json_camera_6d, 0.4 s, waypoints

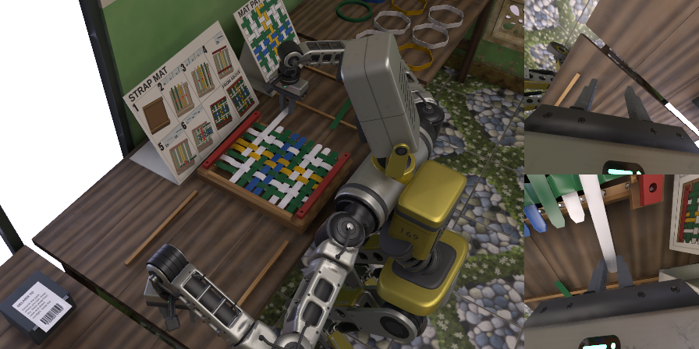R 79 -207 1705, 0 65 76, -83 -42 36, 18. L -180 307 1187, 0 65 76, -99 -8 7, 50. Base. Camera 1206, 0 -65 -76
{"right": {"position": [0.079, -0.207, 1.705], "rotation": [-0.558, 0.626, -0.544, -0.830, -0.424, 0.363], "gripper": 0.018}, "left": {"position": [-0.180, 0.307, 1.187], "rotation": [-0.112, 0.755, -0.647, -0.994, -0.083, 0.074], "gripper": 0.050}, "base": [0.000, 0.000, 0.000]}

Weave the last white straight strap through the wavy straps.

{"right": {"position": [0.072, -0.200, 1.699], "rotation": [-0.558, 0.627, -0.545, -0.830, -0.424, 0.363], "gripper": 0.014}, "left": {"position": [-0.180, 0.307, 1.187], "rotation": [-0.112, 0.755, -0.647, -0.994, -0.083, 0.074], "gripper": 0.050}, "base": [0.000, 0.000, 0.000]}
